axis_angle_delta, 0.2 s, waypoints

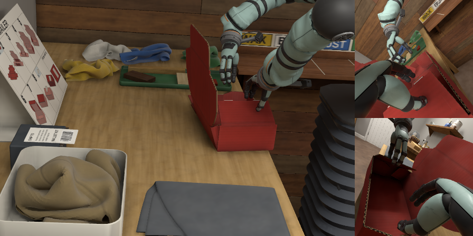R 432 -142 114, -11 30 -95, 42 88 23, 39, tips 12 14 104, 17 65 105, 3 65 105. L 379 43 115, 7 -21 -97, -29 93 -22, 46, tips 14 -25 104, 18 -83 105, 3 -83 105. Base. Camera 615 1386 645, -2 -92 -40, -100 -1 7

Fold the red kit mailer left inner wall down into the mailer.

right position: 2.0 -1.0 0.5; rotation: -0.05 -0.43 0.90 17.0; gripper: 3.9; thumb: 0.0 0.0 0.0; index: 0.0 0.0 0.0; middle: 0.0 0.0 0.0
left position: 0.0 0.0 -0.1; rotation: -0.99 -0.05 0.13 0.1; gripper: 4.4; thumb: 0.0 -0.1 0.0; index: 0.0 0.0 0.0; middle: 0.0 0.0 0.0
base: 0.0 0.0 0.0
